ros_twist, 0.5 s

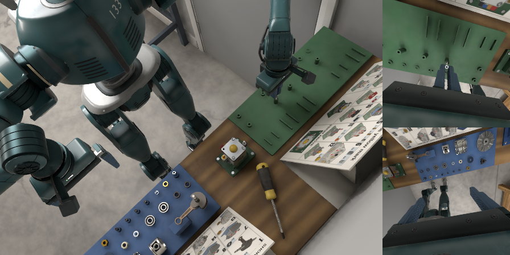R 348 -229 298, 0 0 -100, 0 -100 0, 110. L 404 279 68, 0 0 -100, 0 -100 0, 8. Base. Camera 692 -94 888, -42 14 -89, 66 72 -20

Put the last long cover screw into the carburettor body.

right_twist: {linear: {x: 0.000, y: 0.000, z: 0.000}, angular: {x: 0.00, y: 0.00, z: 0.00}}
right_gripper: {position: 0.110}
left_twist: {linear: {x: 0.000, y: 0.003, z: 0.055}, angular: {x: 0.00, y: 0.00, z: 0.00}}
left_gripper: {position: 0.000}
cmd_vel: {linear: {x: 0.000, y: 0.000}, angular: {z: 0.000}}
